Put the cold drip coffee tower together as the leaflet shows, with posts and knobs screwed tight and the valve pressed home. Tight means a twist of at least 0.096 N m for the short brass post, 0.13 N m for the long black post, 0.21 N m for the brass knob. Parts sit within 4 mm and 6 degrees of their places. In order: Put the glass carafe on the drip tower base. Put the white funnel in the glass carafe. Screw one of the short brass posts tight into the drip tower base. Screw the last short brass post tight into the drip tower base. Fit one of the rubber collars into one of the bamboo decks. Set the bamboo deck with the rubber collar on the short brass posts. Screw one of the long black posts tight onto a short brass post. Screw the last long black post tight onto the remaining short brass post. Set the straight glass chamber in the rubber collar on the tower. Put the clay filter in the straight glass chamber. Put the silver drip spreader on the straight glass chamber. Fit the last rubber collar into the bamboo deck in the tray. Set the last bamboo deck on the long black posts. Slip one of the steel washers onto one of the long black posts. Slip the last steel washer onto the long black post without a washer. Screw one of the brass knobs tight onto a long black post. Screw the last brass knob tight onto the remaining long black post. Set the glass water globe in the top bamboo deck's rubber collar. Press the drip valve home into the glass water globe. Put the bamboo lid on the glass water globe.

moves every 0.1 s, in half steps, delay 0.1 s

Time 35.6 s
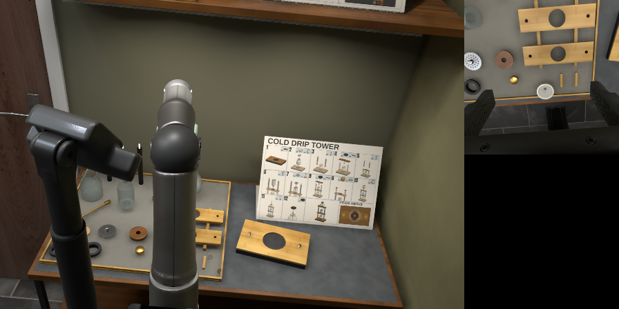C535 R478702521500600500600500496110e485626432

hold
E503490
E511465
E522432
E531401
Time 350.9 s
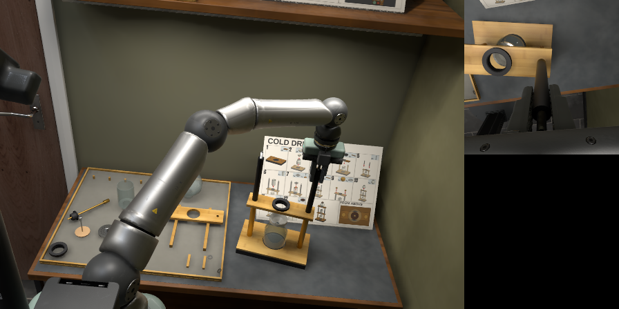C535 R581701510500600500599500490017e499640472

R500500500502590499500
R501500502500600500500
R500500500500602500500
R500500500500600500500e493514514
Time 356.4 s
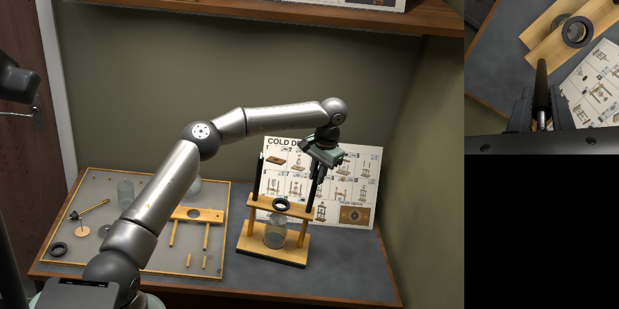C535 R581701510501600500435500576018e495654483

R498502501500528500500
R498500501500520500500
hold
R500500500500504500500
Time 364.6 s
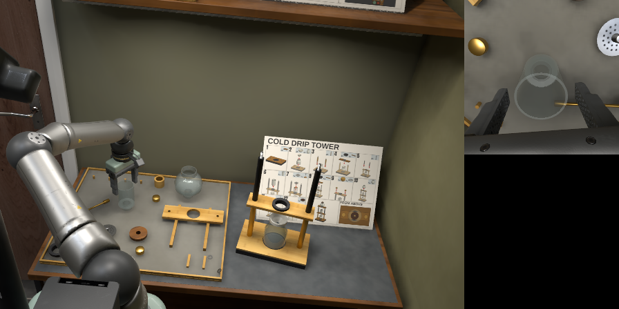C535 R432753549500600500439500420075e394663472

hold
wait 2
R502500499500500500460
R502500499500500500460
R500500500500500500460
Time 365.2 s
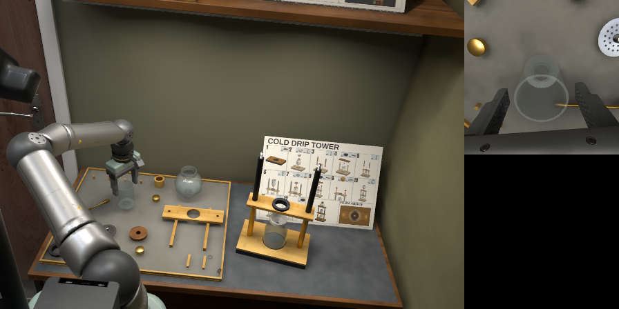C535 R432754549500600501439500420075e394663472

R500500500499500498490
R500500500500500500490
R500500500500500500490
hold
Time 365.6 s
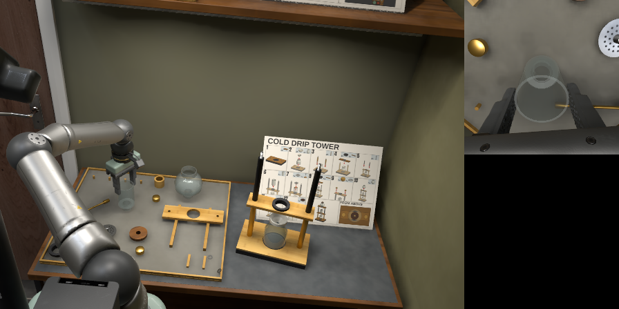C535 R432754548500600500439500420057e394663472

hold
R500488500e497500495
R500474500
R501458498
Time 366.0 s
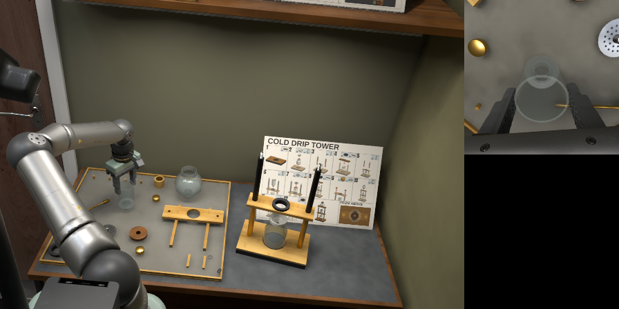C535 R432753549500600500439501420057e394664472

R507448494
R522444482
R537442468e501460481
R547442459
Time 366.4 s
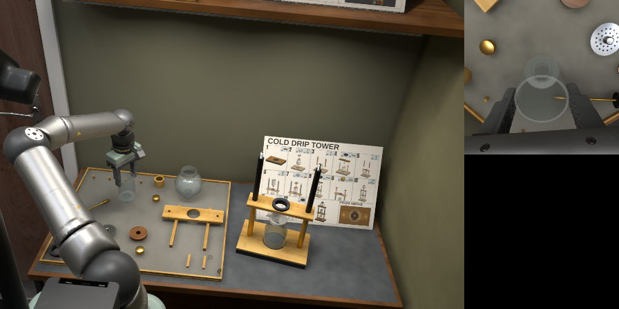C535 R434743547500600501440501420057e394657470

R550444454
R554444453
R556444452
R561452455e513462486
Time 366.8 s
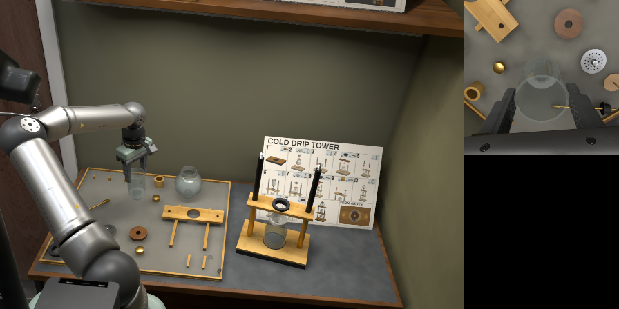C535 R445730537500600501439501420057e396646465

R568458458
R574464458
R580468459e532472502
R580472459
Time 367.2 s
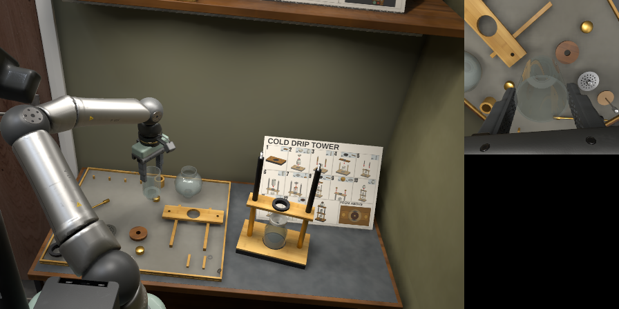C535 R460720527500600501439501420057e401638463

R580472459
R578470459e537474507
R579472461
R579474461
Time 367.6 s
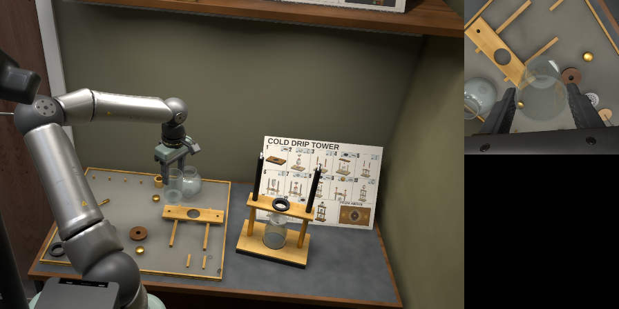C535 R478714518500600501439500420057e409632464

R579472461e542480510
R579470461
R579472461
R579470461
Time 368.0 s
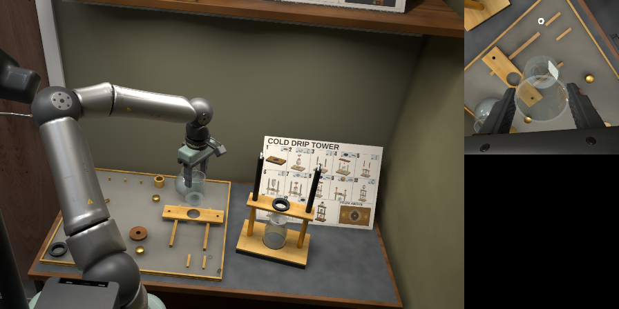C535 R495708509500600501440500420057e419627466

R577470463e550486510
R577472463
R580474465
R586480472
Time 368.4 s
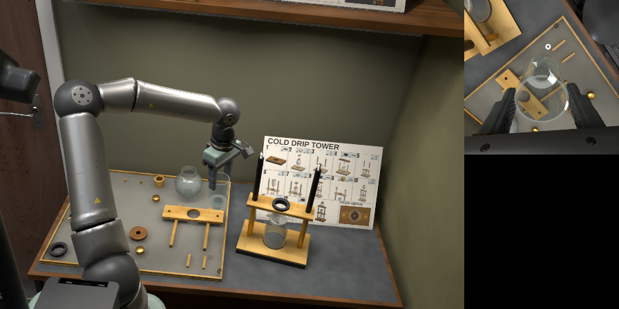C535 R510702502500600500439500420057e430623468

R588488481e570506523
R592496488
R591500493
R592500495
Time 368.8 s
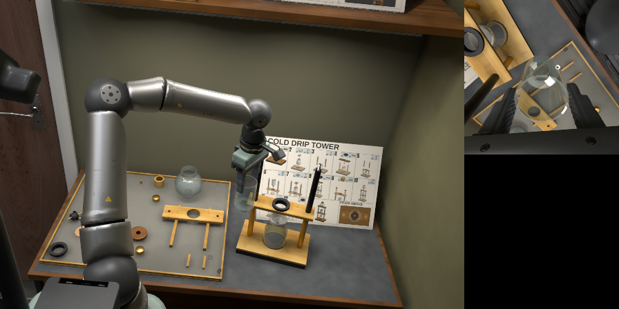C535 R532699496500600500439500420057e446623472

R588500498e576522522
R575498509
R557498527
R538498544
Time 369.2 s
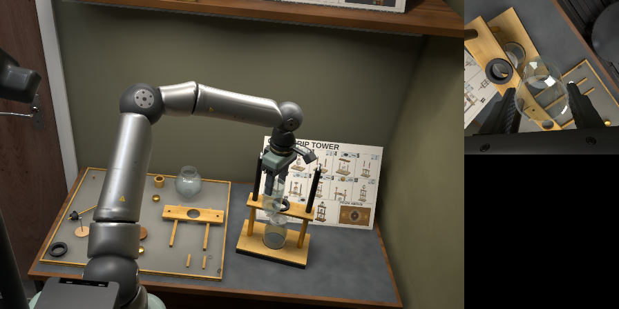C535 R549699496500600500439500420057e463628476

R527500557
R522500560
R521504557e529534517
R515514544
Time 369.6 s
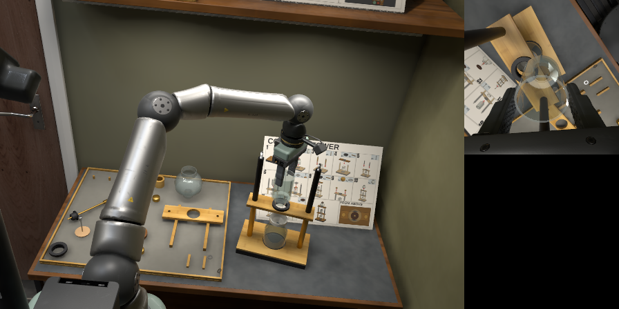C535 R558699508500600500439500420057e472634480

R509524533
R505524517
R503520510
R501512504
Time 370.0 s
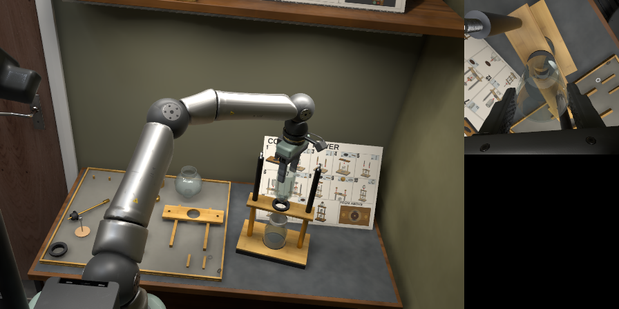C535 R560703515500600500439500420057e476640483

hold
hold
hold
R499502498
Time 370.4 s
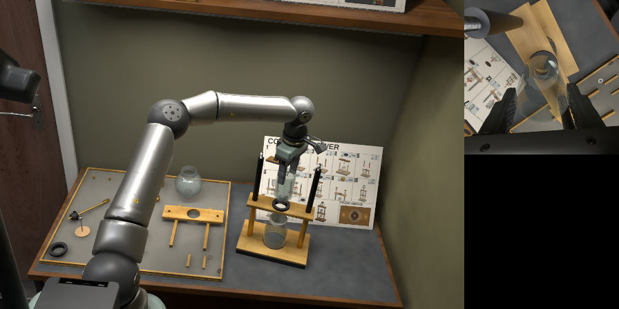C535 R560705516500600500439500420057e476640483

R501504496
R501508496
R499510496
R499512498
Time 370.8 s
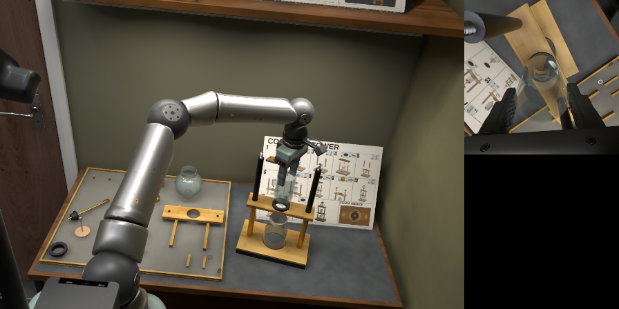C535 R561706515500600500439500420057e476640483

R500512500
R500514500
R499514498
R499510498
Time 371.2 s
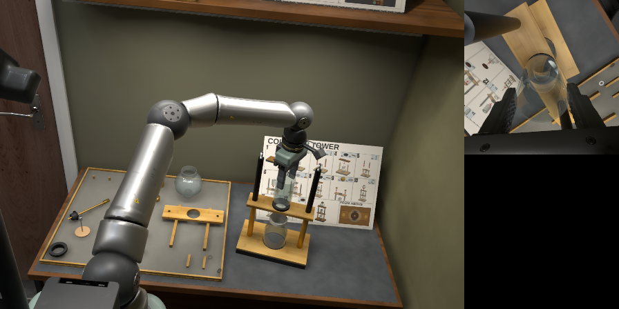C535 R560709515500600500439500420057e476641484

R500506500
hold
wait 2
R500502500
R500506500
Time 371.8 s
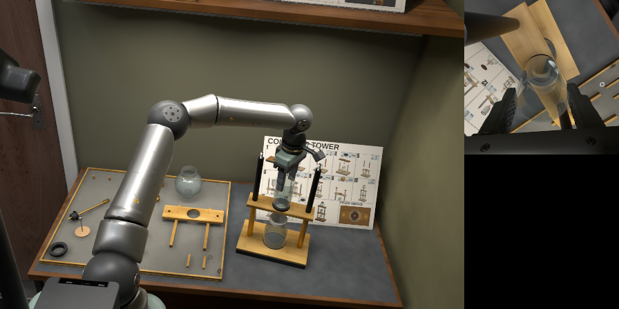C535 R560710515500600500439500420057e475642484

R500508500
R500510500
R500510500
R500506500
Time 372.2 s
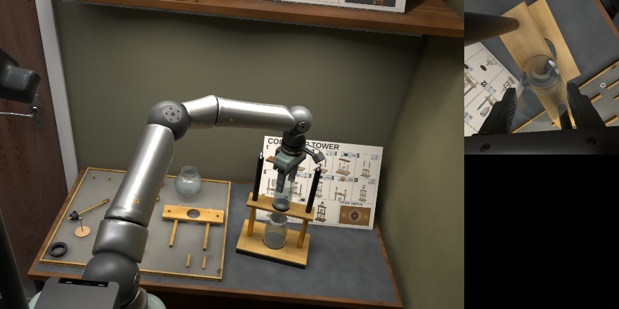C535 R560712515500600500439500420057e475642484

R498502501
hold
hold
R500504500
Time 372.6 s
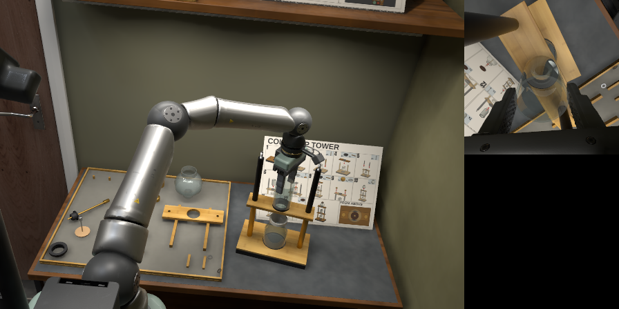C535 R560713515500600500439501420057e475642484

hold
R500506500
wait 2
R500502500
R500500500500500500518
hold
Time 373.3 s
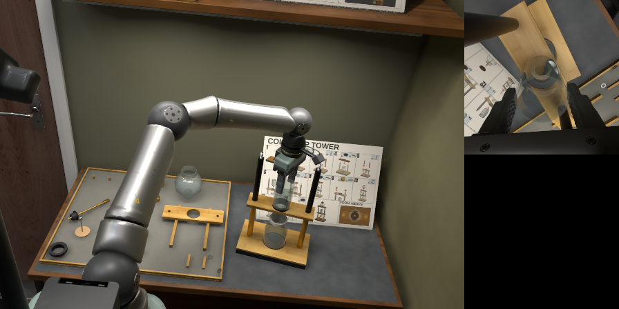C535 R560713514500600501439500420057e476642484

hold
hold
hold
hold
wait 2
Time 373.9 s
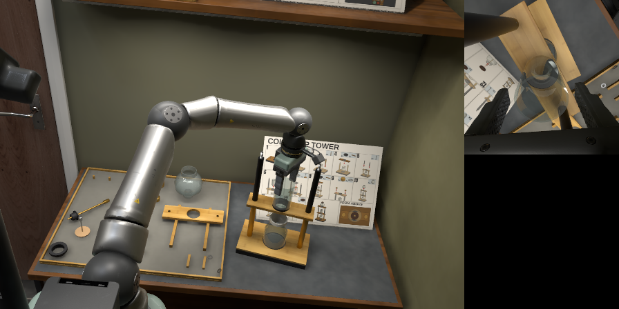C535 R560713514500600501439500420075e476642484

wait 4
R500488500e496502501
R500474500
R500462500
R500452500
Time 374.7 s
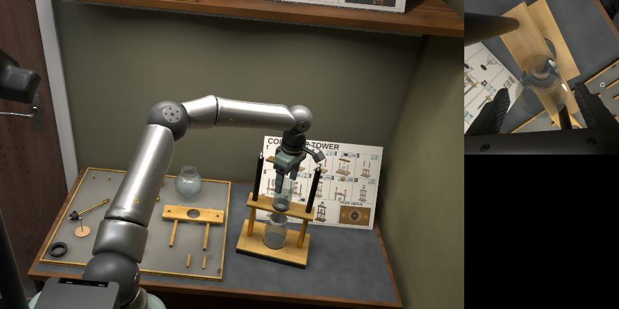C535 R560711514500600501439500420075e475642484

R499448496
R495452487
R487466464
R479480442e465466484
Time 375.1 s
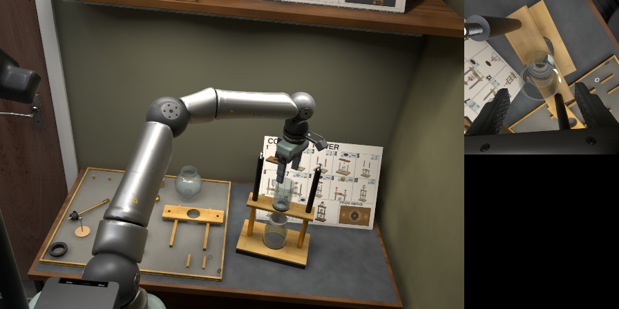C535 R560701514500600501439501420075e475637481

R473490428
R468496426500500500494
R452500442
R434502468498500501494e434474484
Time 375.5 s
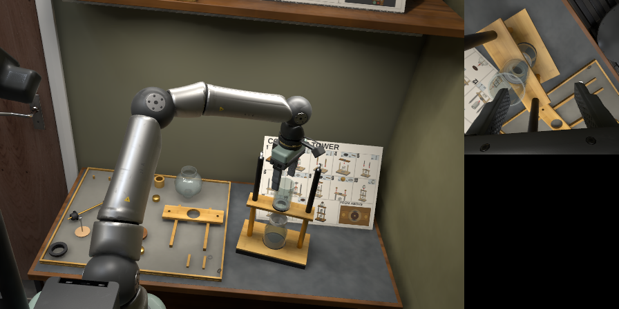C535 R554697499500600501439501420069e466629477

R419504490
R413506500498500501493
R410506503500500500500e420486479
R408508505500500500494
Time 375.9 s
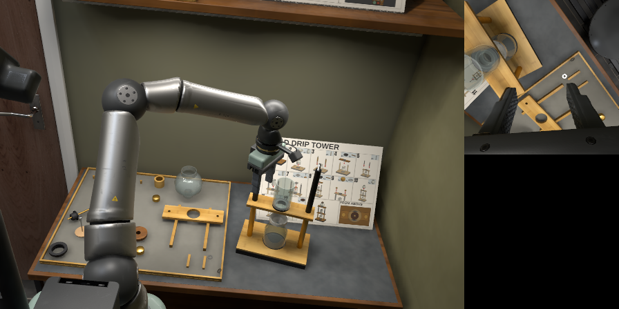C535 R537698495500600501439501420056e451623472

R409510507
R411512507
R414520510e430504479
R417526513
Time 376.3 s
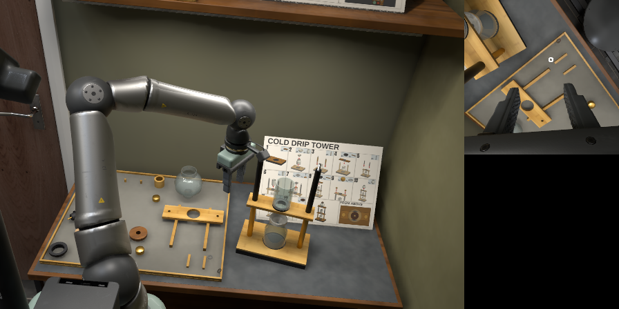C535 R520699496501600501439501420050e434621466

R417528513
R416530511500500500497
R416530511e439514479
R417530513
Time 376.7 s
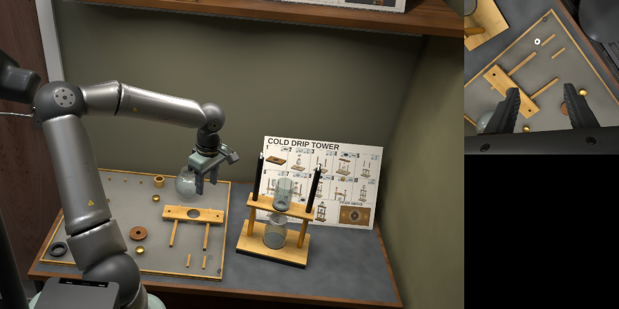C535 R499706499501600501439501421047e419622461

R417530513
R417530515499500502497
R417532515499500502507e448522476
R419532513
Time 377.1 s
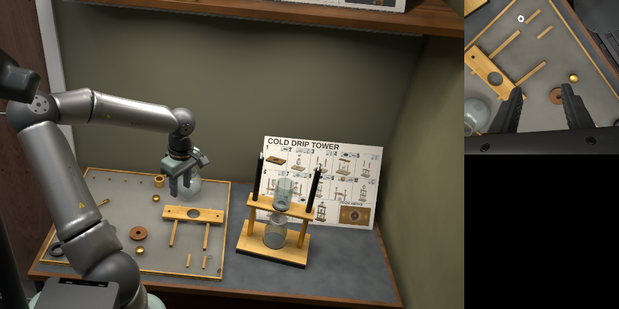C535 R480713502500600501439501420044e407626456

R416532511
R417534513
R417534515e452526473
R417532513500500500497
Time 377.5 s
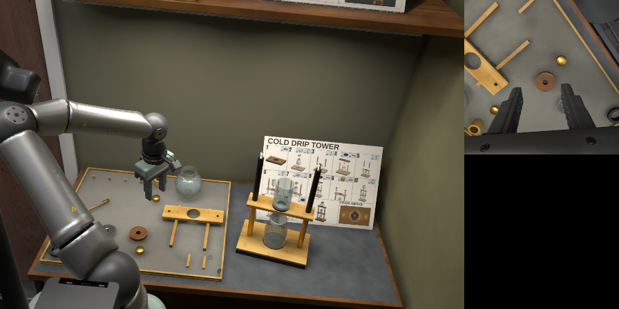C535 R462720505500600500439500421044e396631450

R417530513500500500507
R417530513
R417530515e464526474
R417532513501498502497
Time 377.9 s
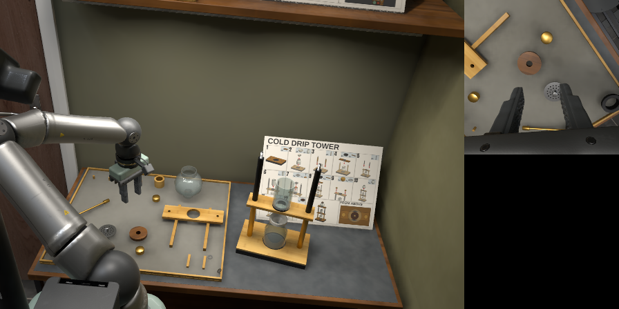C535 R443727508500600500439500421041e387636444

R415532514501498502507
R417532513502500499500e467532478
R415532514
R415532514
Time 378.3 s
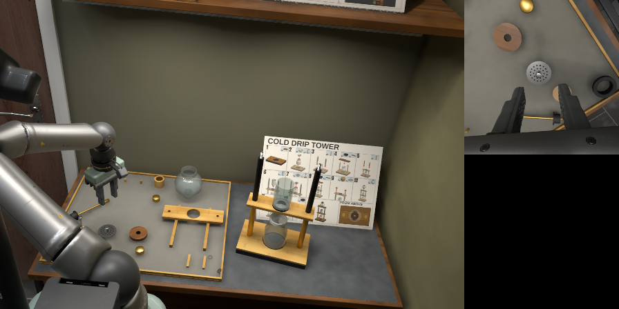C535 R425734511500600501440501420038e380643439

R422536516e479534489
R428540517501500502503
R444544515
R464544511500500500496
